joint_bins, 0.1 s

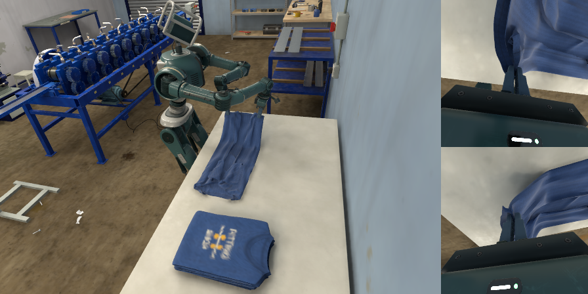R joints 80 12 -82 67 -93 97 -121, 505 -40 965, -18 0 -98, -7 -100 1, 4. L joints 74 11 -87 120 -114 99 103, 307 -29 963, 17 -3 -98, -7 -100 2, 5. Torso joints 445. Base. Camera 727 -1531 1817, -25 77 -58, 96 26 -7

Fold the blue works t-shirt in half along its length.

128 128 128 128 128 128 128 6 128 128 128 128 128 128 128 9 128 128 126 128
